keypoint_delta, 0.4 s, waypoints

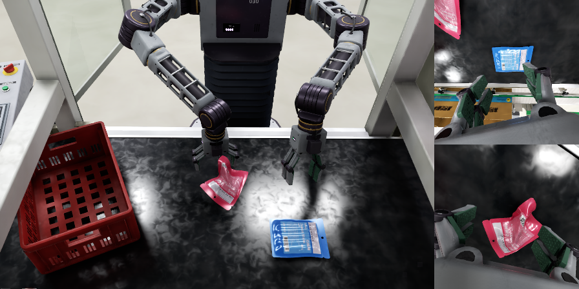R -10 1024 847, 0 100 1, 99 0 15, 112. L 236 879 682, -6 93 -35, 96 14 22, 72. Camera 1879, 0 74 67, 100 0 0

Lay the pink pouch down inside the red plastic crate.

R539548489501501494500500498 L500500500
